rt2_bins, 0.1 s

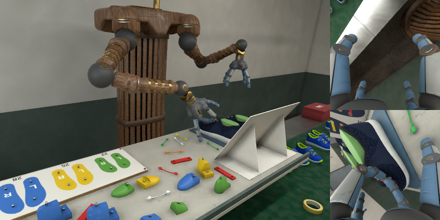R 505 56 91, 20 67 -71, -95 -4 -31, 4, tips 0 -12 163, 128 -1 171, -1 12 164, -117 0 176. L 266 605 220, 0 0 -100, 0 -100 0, 195, tips 0 110 179, 110 0 179, 0 -110 179, -110 0 179. Base. Camera 1336 -947 557, -74 60 -31, 62 79 4

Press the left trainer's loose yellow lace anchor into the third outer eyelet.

0 128 127 131 126 128 128 255 128 128 128 128 128 128 128 128 128 128 128 128 128 128 128 128 128 128 0 128 128 128 128 128 128 128 128 128 128 128 128 128 128 128
